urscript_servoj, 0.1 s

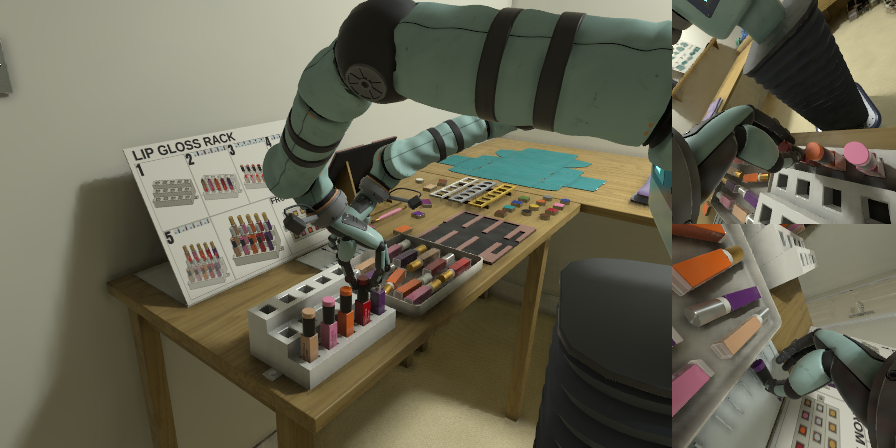R joints 61 59 -72 83 98 -33 -40, 586 -221 43, 35 -11 -93, 30 95 0, 25, tips 12 21 105, 18 59 106, 3 58 106. L joints 109 21 -127 66 -34 82 27, 455 24 103, 0 0 -100, 91 42 0, 10, tips 13 -27 104, 18 -48 105, 4 -50 105. Torso joints 249. Base. Camera 224 652 466, 37 -85 -37, -92 -40 0
servoj([1.0720, 1.0216, -1.2489, 1.4529, 1.7097, -0.5810, -0.7068]) # right
rq_move(176) # right
set_thumb([0.012, 0.021, 0.105]) # right
set_index([0.018, 0.059, 0.106]) # right
set_middle([0.003, 0.058, 0.106]) # right
servoj([1.8961, 0.3654, -2.2250, 1.1433, -0.5919, 1.4353, 0.4734]) # left
rq_move(224) # left
set_thumb([0.013, -0.027, 0.104]) # left
set_index([0.018, -0.048, 0.105]) # left
set_middle([0.004, -0.050, 0.105]) # left
set_torso([0.249])
set_base([0.000, 0.000, 0.0000])

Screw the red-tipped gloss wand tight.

servoj([1.0743, 1.0225, -1.2499, 1.4550, 1.7065, -0.5818, -0.7019]) # right
rq_move(175) # right
servoj([1.8947, 0.3435, -2.2283, 1.1112, -0.6281, 1.4926, 0.4160]) # left
rq_move(221) # left
set_thumb([0.013, -0.026, 0.104]) # left
set_index([0.018, -0.049, 0.105]) # left
set_middle([0.004, -0.051, 0.105]) # left
set_base([0.000, 0.000, 0.0001])
